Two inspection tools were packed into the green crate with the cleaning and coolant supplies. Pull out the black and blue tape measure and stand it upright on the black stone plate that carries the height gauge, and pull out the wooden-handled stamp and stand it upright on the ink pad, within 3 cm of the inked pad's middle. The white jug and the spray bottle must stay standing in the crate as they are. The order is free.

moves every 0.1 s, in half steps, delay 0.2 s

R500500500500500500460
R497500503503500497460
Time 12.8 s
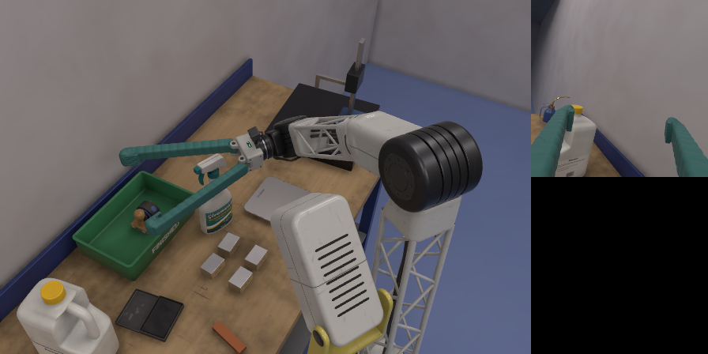C545 R428725458409507459458487590190e572649404

R488502508508502490460
R480506518513502482500
R473510526519504473460
R473512532522506470460
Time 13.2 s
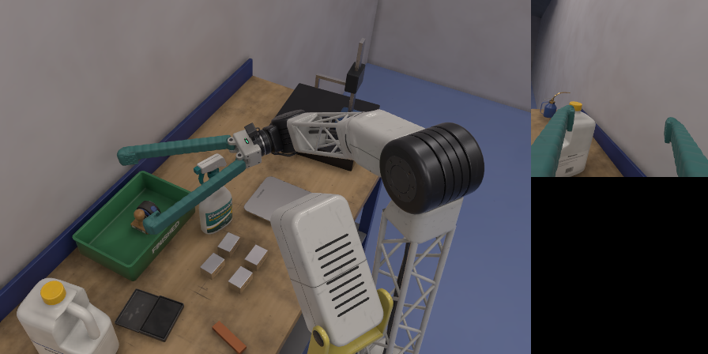C545 R425726460410516459457486589180e572648403

R474512535525504469460
R473520543525504469460
R474522546522502470460
R481528550522500470460
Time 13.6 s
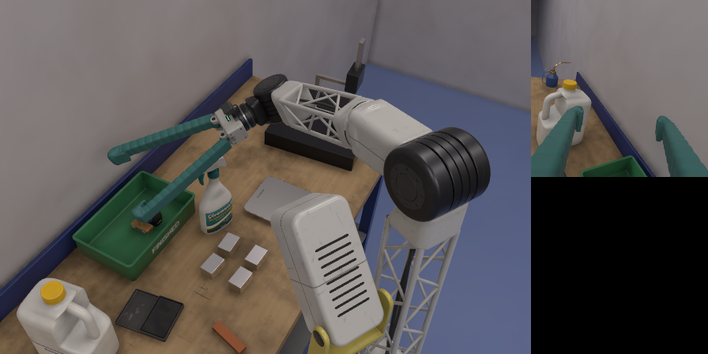C545 R419729468417543465454481587145e573648400

R484534558522496470460
R490542567520492471500
R495554575518488470500
R504562581513482473500
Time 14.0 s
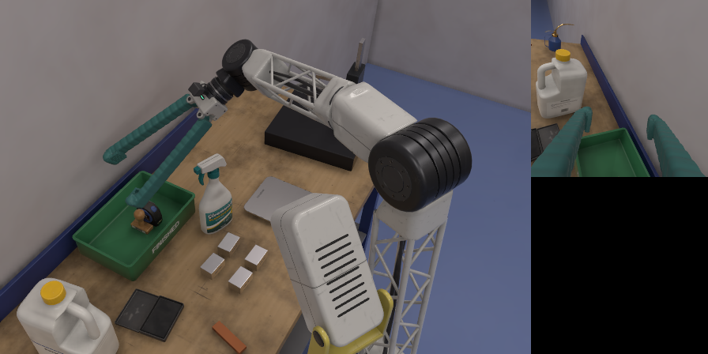C545 R416735478429563470447479582113e568649406

R513566584507480477500
R522572583503478482500
R530570578497474486500
R532570579494474489500
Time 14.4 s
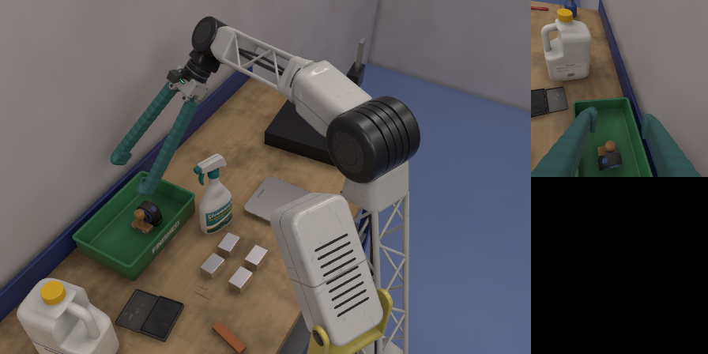C545 R418751498449579465430486570096e548655432

R535570576489474489500
R536572563488474493500
R531580553487476495500
R520572527489482496500
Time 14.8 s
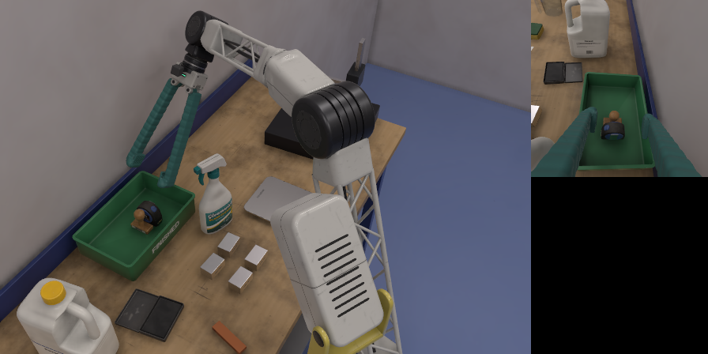C545 R426766514463579451417496556096e535666459

R502558501494490498500
R495534485498496499500
R497512490
hold
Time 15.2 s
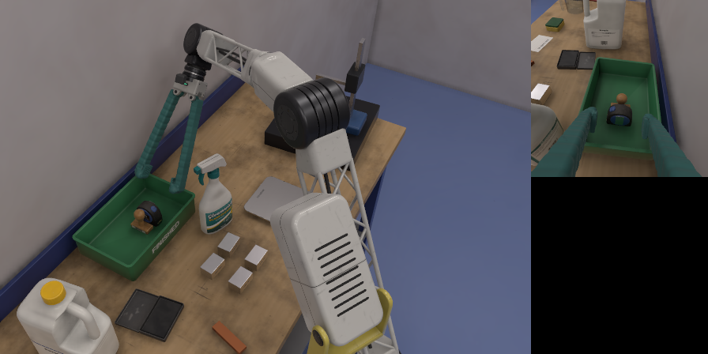C545 R428778517468576443413500548096e529673470

hold
hold
R495516490
R489532479
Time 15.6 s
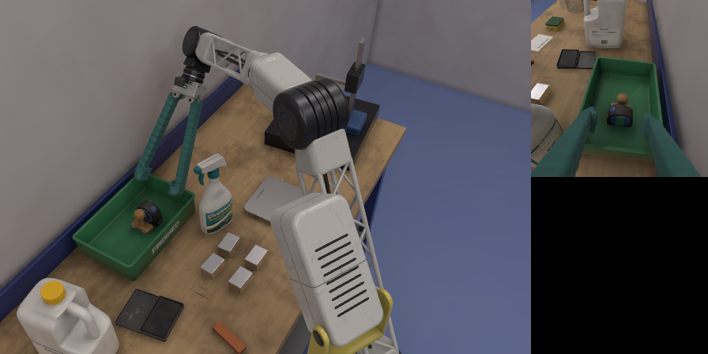C545 R428779516469576444413500548096e529673469

R482550469501502498500
R482560463
R480558462
R481548467
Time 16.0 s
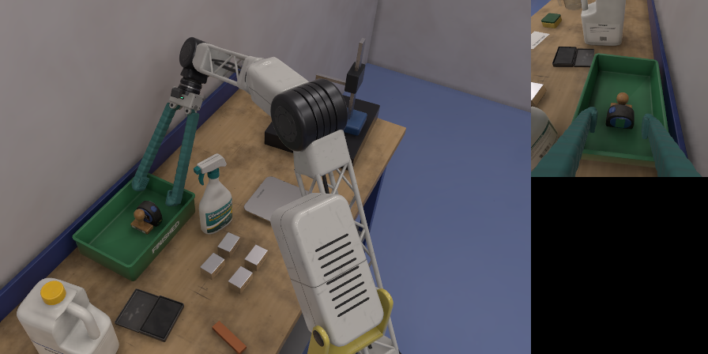C545 R425787511469576444413501549096e527673468

R485536473
R491526479
R495512490
hold
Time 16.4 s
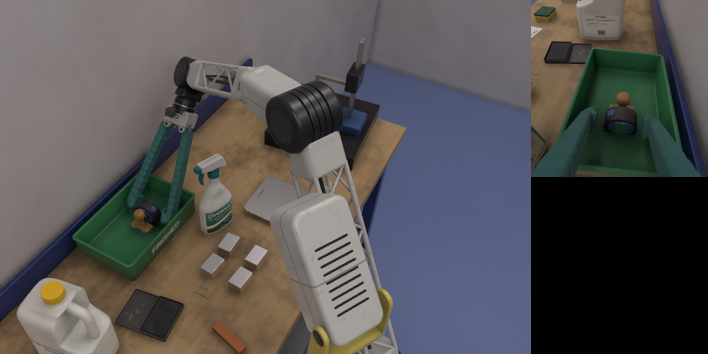C545 R421798504469577444413501549096e525673465

hold
R500498500502500501460
R500500500500500500460
R500500500500500500460
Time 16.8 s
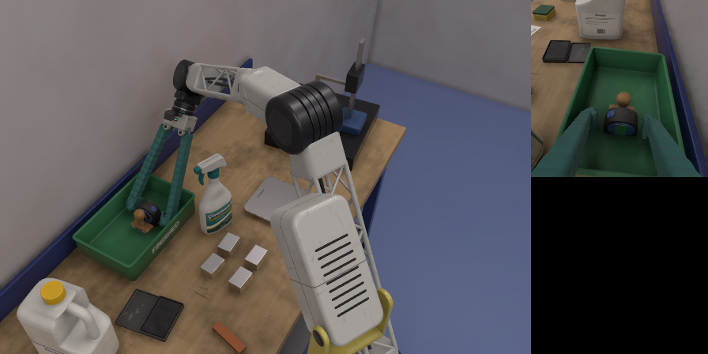C545 R421798504469577444413500549096e525672465

hold
hold
R500498500500500500460
R500498500500500500460
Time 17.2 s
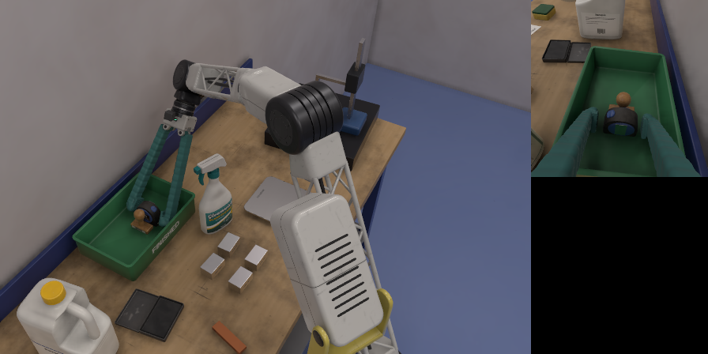C545 R421798504469577444413500549084e525672465

R502500501500500500460
R502500501500500500490
R500500500500500500490
R500500500500500500490
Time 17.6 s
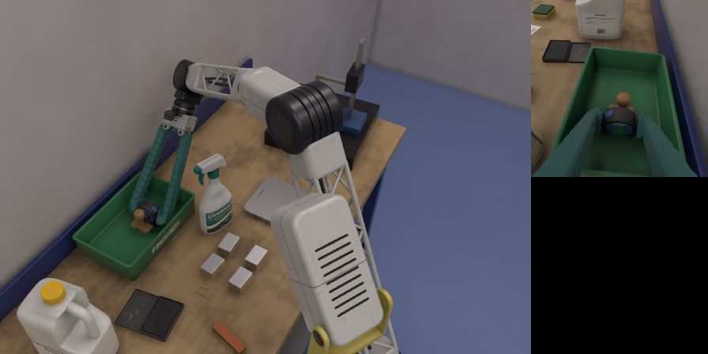C545 R421798504469577444413500549071e525672465

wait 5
R502482501
R503460503
R508434507
R515418512
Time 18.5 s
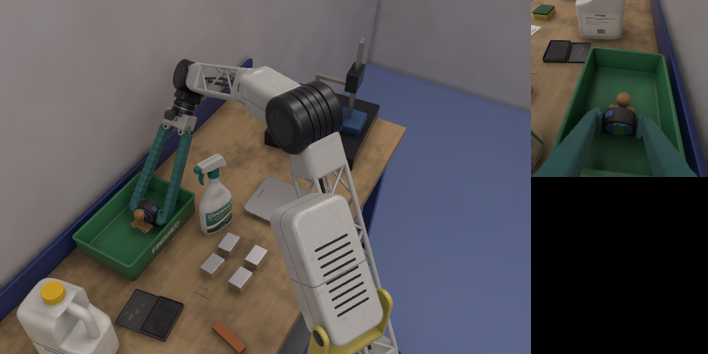C545 R421795504469577444413500549071e526672464

R521414519
R523422524
R520442520497500501500
R515462516
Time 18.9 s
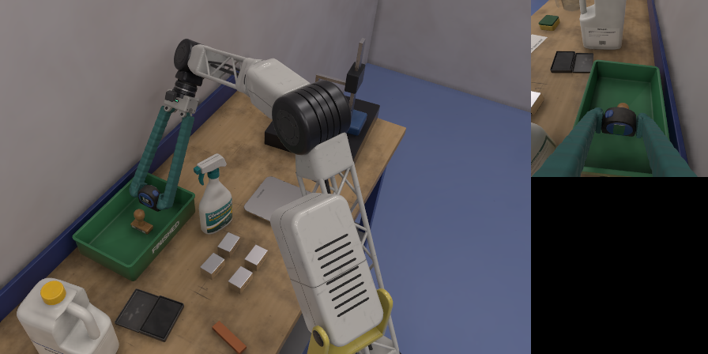C545 R424781506469577445413500549071e529670462

R508482507
R501494503
R500498500
hold
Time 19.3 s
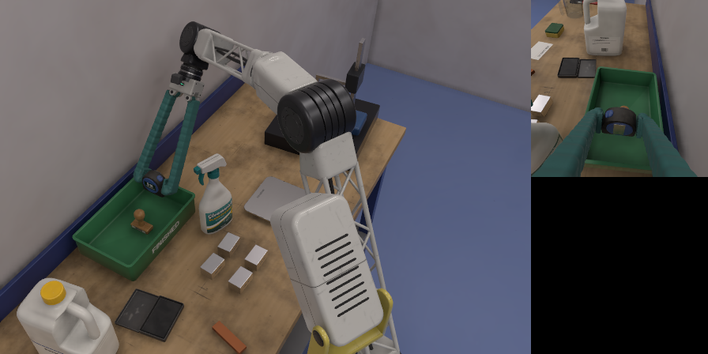C545 R427772510468577444413500549071e531670463

hold
hold
R515498512500508500500
R531498525500518500500
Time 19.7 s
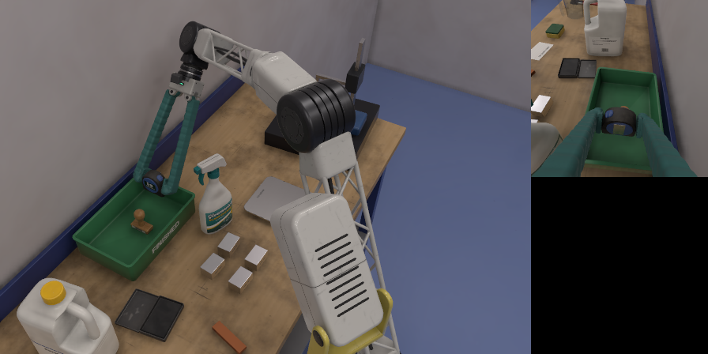C545 R427772510468577444413500549071e531670463

R549496540500528500500
R561496549502534501500
R567496554503536499500
R567496554503536497500
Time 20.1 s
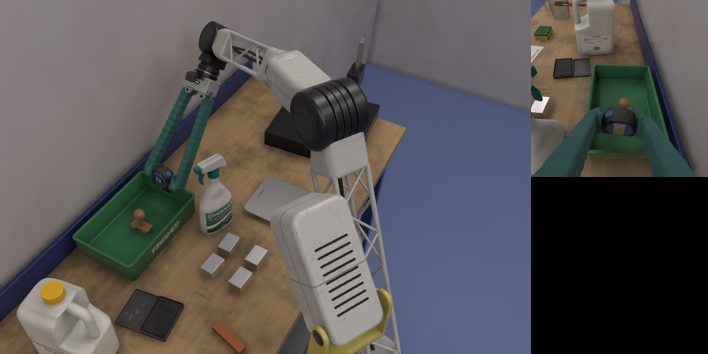C545 R436772518457576450424500565071e541665459

R567498555501536496500
R567496555501536496500
R567496555501538496500
R567496554504538495500
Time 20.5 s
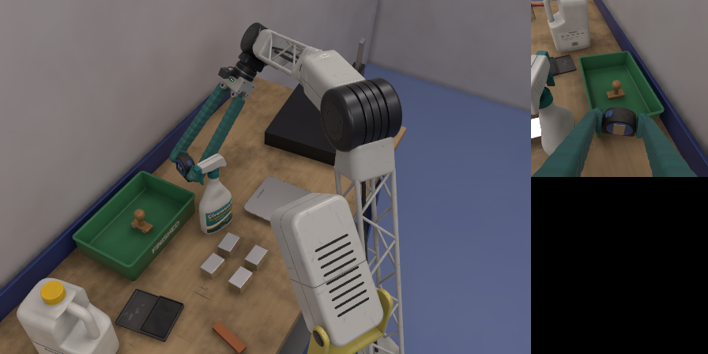C545 R449771528446575462442500581071e551661454

R567496554503538497500
R567496555501538496500
R567496555501536496500
R565498553501536496500
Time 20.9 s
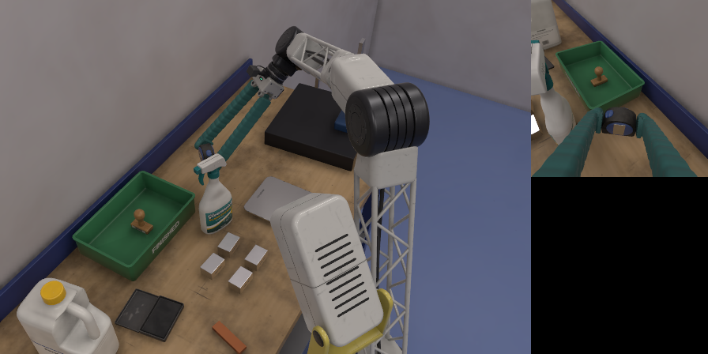C545 R465771542437575481471500596071e564656443

R567496554501538496500
R567496555501538496500
R567498555501538496500
R567498555501538496500
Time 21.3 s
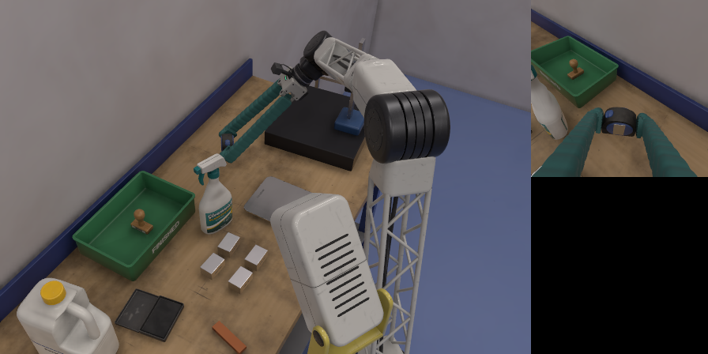C545 R478770552434575496494501600071e569654436

R567496554501538496500
R567494554501538496500
R567496554501540496500
R567496555501540496500
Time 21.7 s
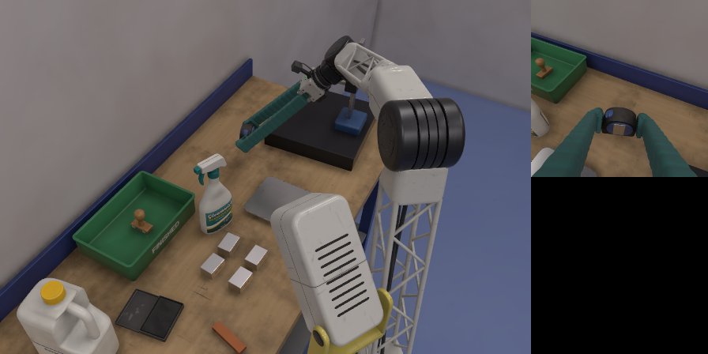C545 R494770565437576516525501597071e574651427

R567496555501538496500
R565498555501538496500
R567496555501540498500
R567494555501540498500
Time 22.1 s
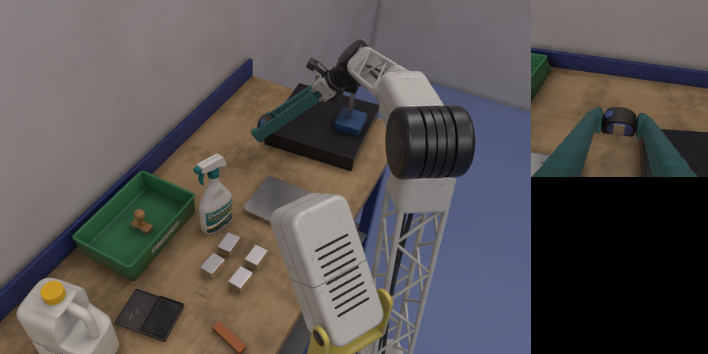C545 R507770576443576530548501588071e575651422

R567496555501538496500
R567498554501538496500
R564500552501540498500
R560506551501540498500
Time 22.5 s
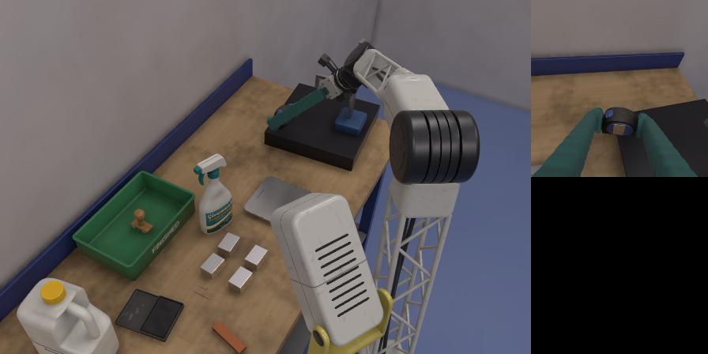C545 R522769588454577545571501571071e576650418

R549522540501540496500
R534536528501538496500
R517544517503532497500
R506548507503522499500
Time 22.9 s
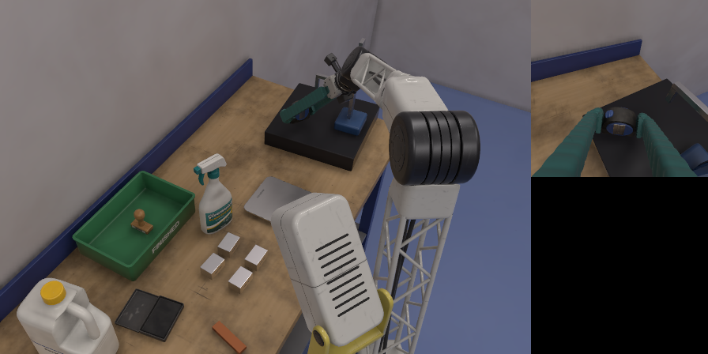C545 R534773597469577556588501548071e576650417

R497542501500512500500
R496532499
R498518499
hold
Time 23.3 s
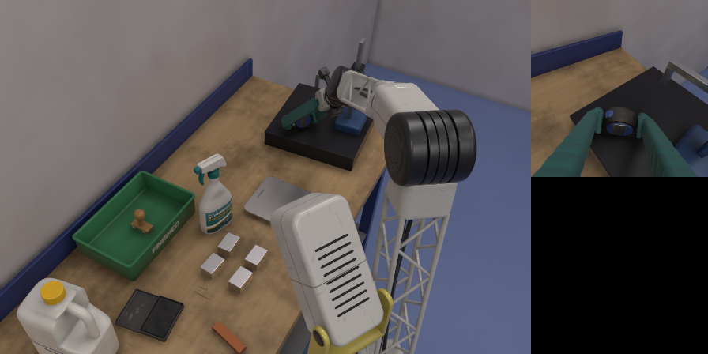C545 R536783599478576561594500534071e574650418

hold
R499504502500500500521
hold
hold
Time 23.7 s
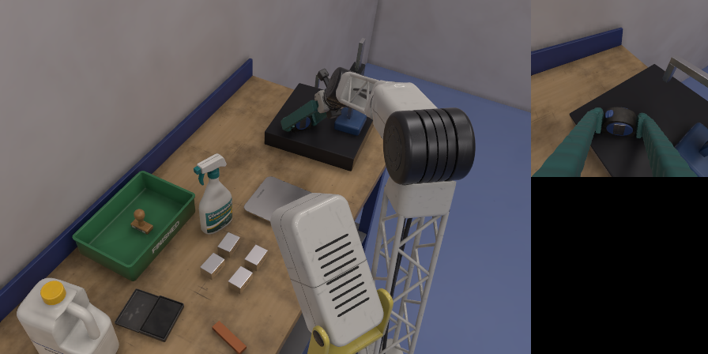C545 R536784599478577560594500534071e574650419

hold
hold
hold
hold
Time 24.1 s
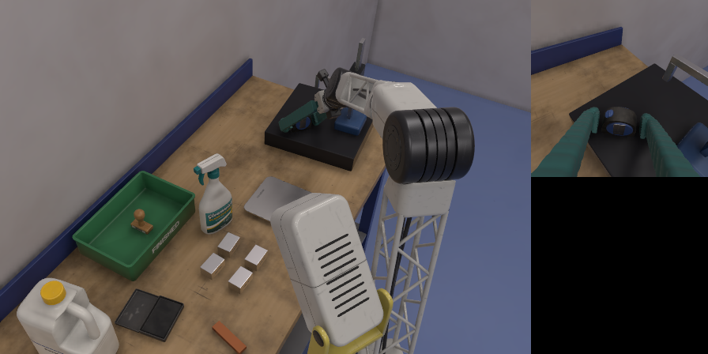C545 R536784599478577560594500534091e574650419

hold
R503478486
R509456471
R513432456500498500500
R510424446500494500466
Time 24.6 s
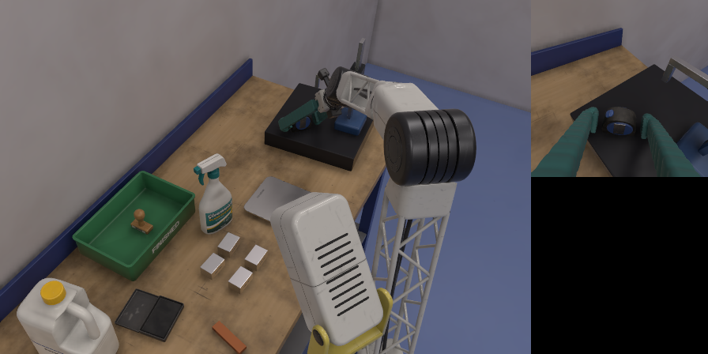C545 R536781597478576560594500535092e574650418

R486428435501484498500
R460448431501476496500
R440474439501468496500
R427490444501462498500
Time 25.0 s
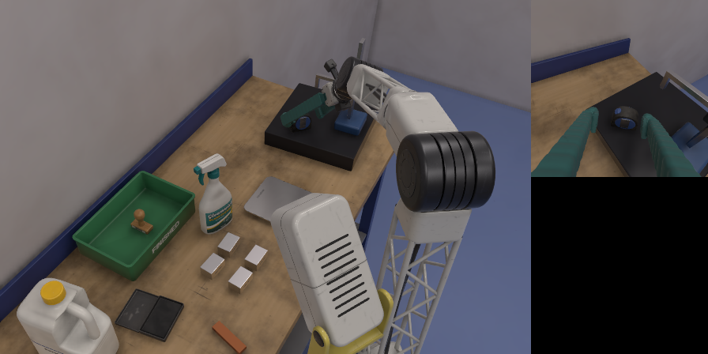C545 R535766585474576560591499542090e577648401

R422500451501460498500
R420500450501460498500
R422502451500460500500
R422502451500458500500
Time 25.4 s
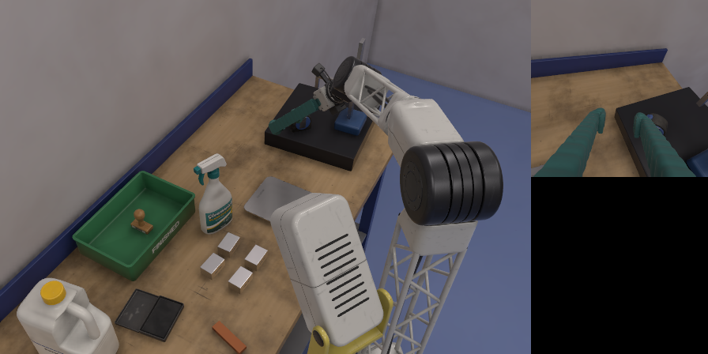C545 R518764571461576552575494566058e577648394

R423502449500458500500
R425502450499460502500
R426502453499460502500
R426502453497458501500
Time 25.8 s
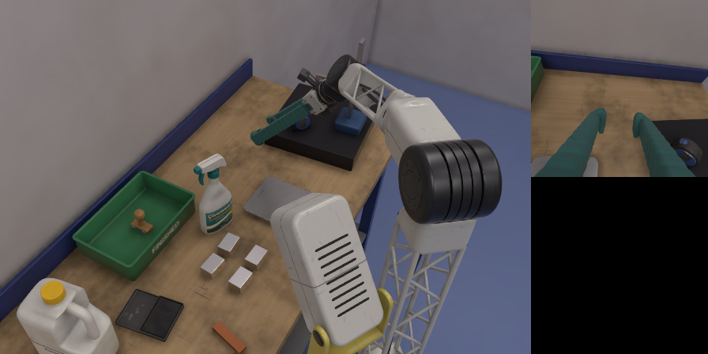C545 R502764560449576540553491584058e577648396

R426502453497458501500
R430502454497460501500
R430502454497460503500
R429502456497458503500
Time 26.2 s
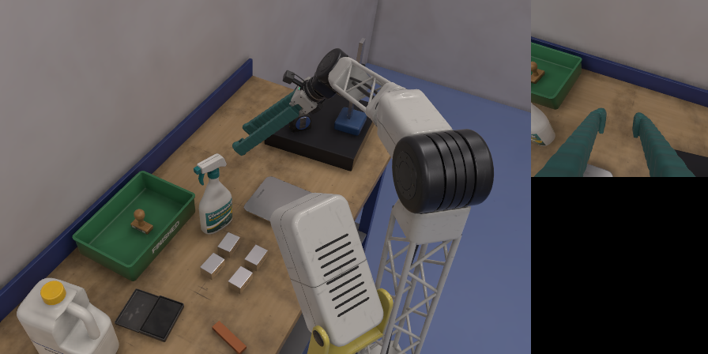C545 R487764550441577524527491596058e575648403

R432502455497460503500
R432502455497460503500
R432502455495460502500
R433504457495460502500
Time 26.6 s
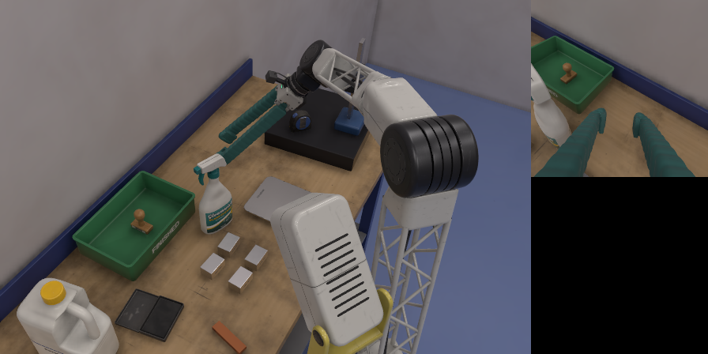C545 R472764540437578506499492600058e571649414

R435502458494460504500
R435500458494460504500
R435502458492460503500
R437502457492460503500
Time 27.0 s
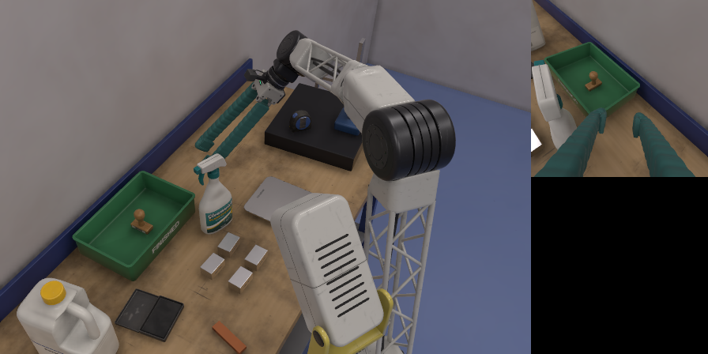C545 R458765531439578486471494595058e565652428

R438504459492460503500
R437502459494462504500
R437502459492462503500
R438502455492462505500
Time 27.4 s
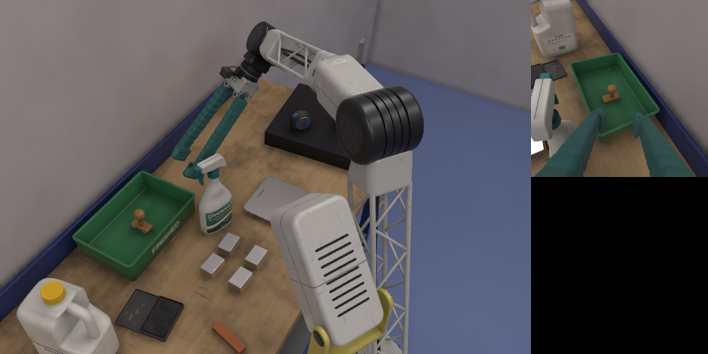C545 R444765521446577467445497583058e554657442

R436514454492464503500
R438524450494468504500
R450532457494480504500
R469528469496492505500
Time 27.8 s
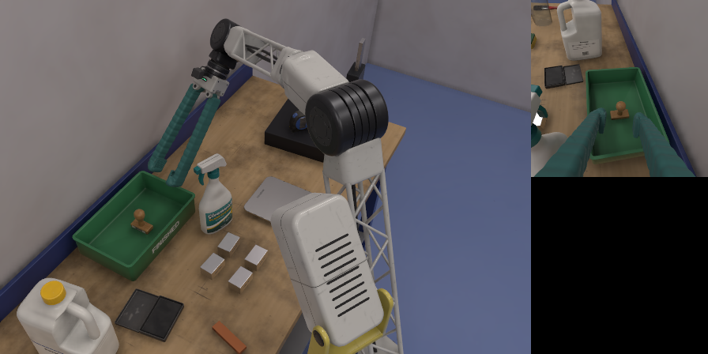C545 R430768511457576451425500566058e541663454

R487516484
R496506494499500502500
hold
hold
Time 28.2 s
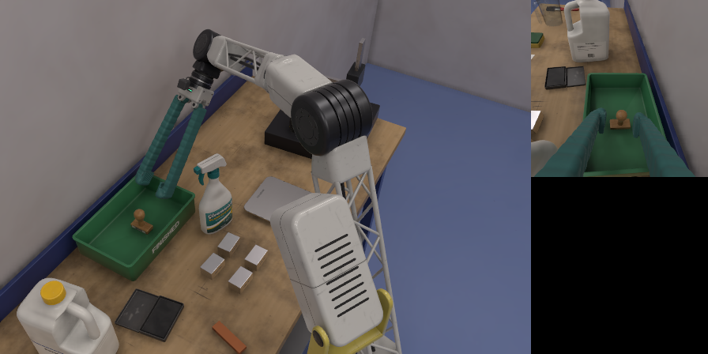C545 R426772507458575448422500563058e538665456

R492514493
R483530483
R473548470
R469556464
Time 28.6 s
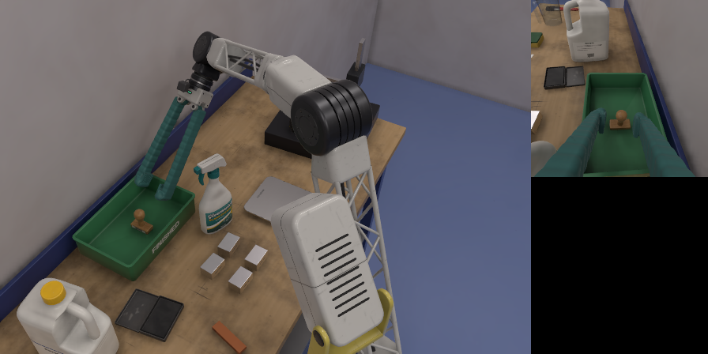C545 R425774506458574448422500563058e537665456

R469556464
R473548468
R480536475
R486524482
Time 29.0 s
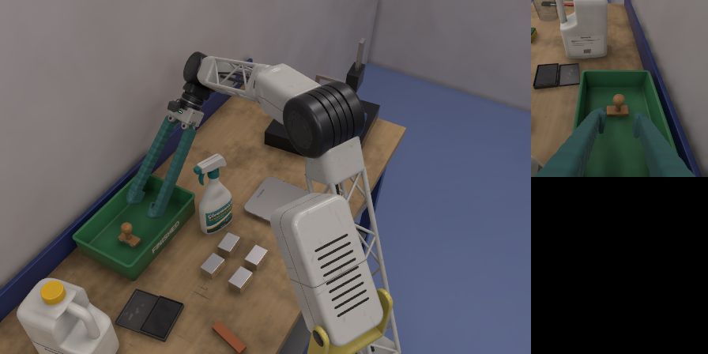C545 R418787498458574447422500562058e533665455

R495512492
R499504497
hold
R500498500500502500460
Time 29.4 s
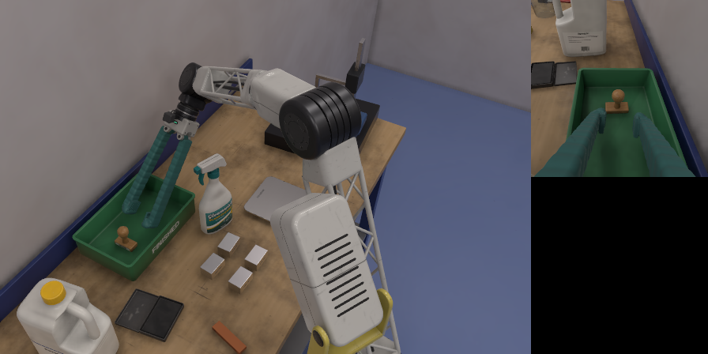C545 R416790495458574448422500563058e532665454

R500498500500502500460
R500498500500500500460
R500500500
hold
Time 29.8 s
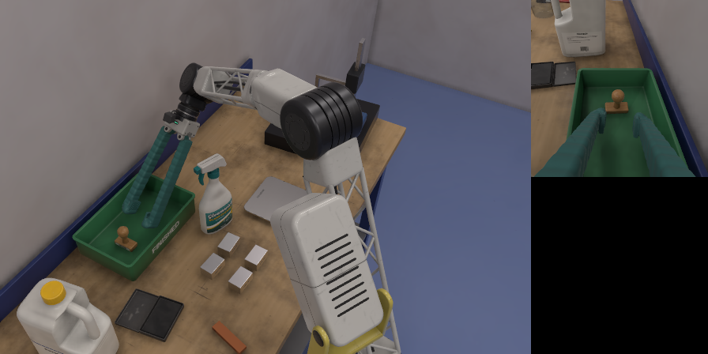C545 R416790495458574448423500563058e532665453

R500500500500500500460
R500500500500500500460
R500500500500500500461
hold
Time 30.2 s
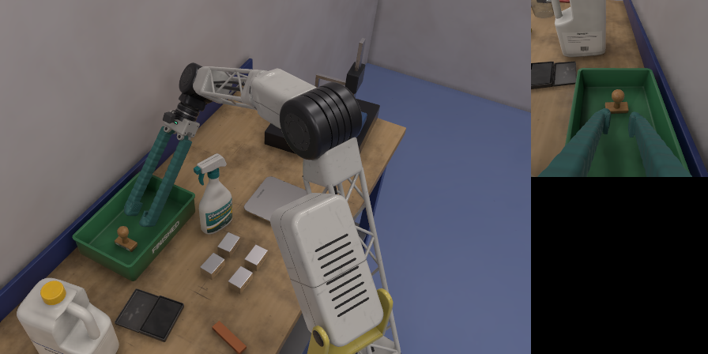C545 R416790495458574448422500563030e532665454

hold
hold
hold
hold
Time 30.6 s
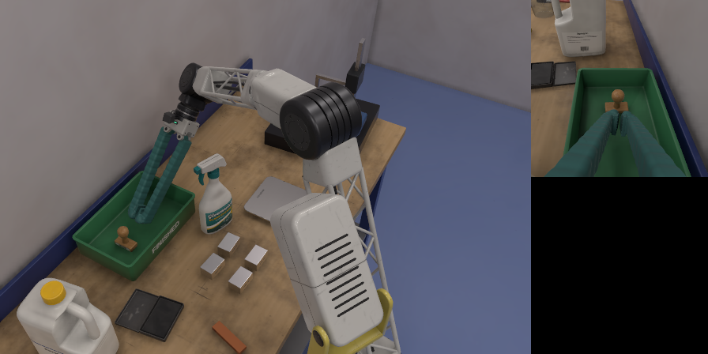C545 R416790495458574448422500563000e532665454

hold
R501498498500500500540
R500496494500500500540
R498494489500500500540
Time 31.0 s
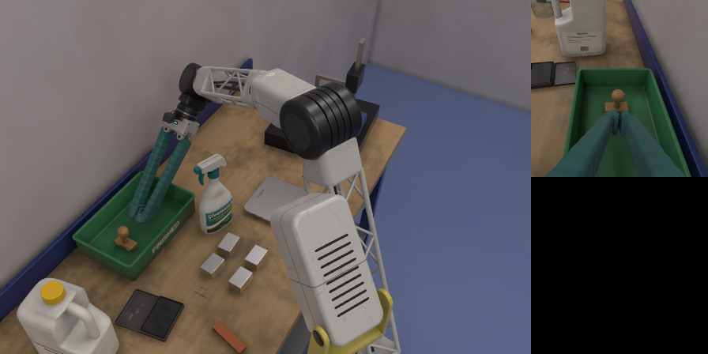C545 R416790495458574448422500563000e532665454

R497492486500500500540
R498492484500500500540
R498492482500500500540
R497492480500500500538
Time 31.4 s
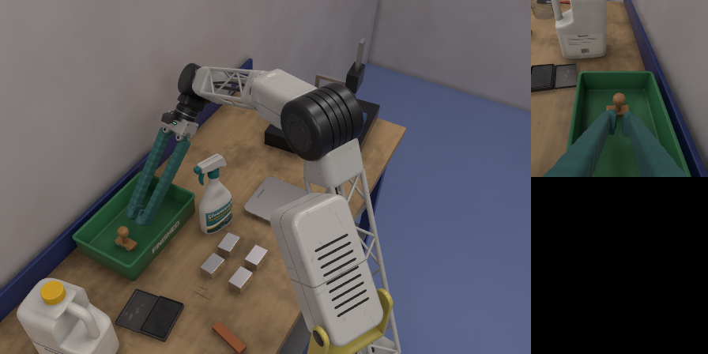C545 R415789492458574448422500563020e533664451

R496492477
R488494474
R479498471
R473506468
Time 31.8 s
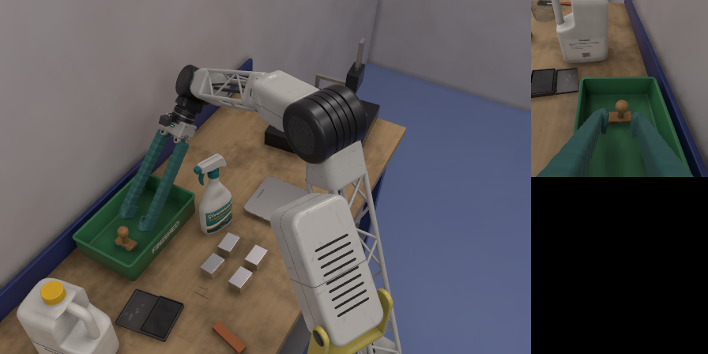C545 R414787487458575448422500563056e533663448

R473512468
R478512472
R484510479
R491506490499500502500
